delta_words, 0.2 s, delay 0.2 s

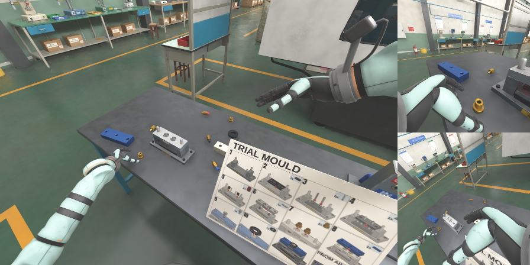R 142 196 292, -87 48 -9, 13 40 91, 81, tips 13 -10 103, 18 89 104, 3 89 105. L -303 575 452, 51 71 49, 69 0 -72, 49, tips 13 3 105, 13 -81 105, 5 -37 62. Base. Camera 613, -1 69 72, 100 1 0

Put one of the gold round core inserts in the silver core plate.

R right 0 tipaway 0 L right 19 down 15 away 19 tipaway 0 close 25t500484500i500516500m500500500 B500500500
